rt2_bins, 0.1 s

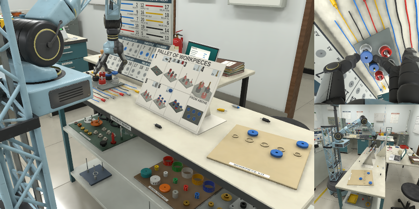R 678 394 95, -2 1 -100, -81 59 2, 35, tips 0 -30 176, 30 110 169, 0 28 178, -30 107 170. Base. Camera -310 -841 566, 68 62 -41, 67 -74 -1

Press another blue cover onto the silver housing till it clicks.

0 128 128 128 128 128 128 222 128 128 128 128 128 128 128 128 128 128 128 128 128 128 128
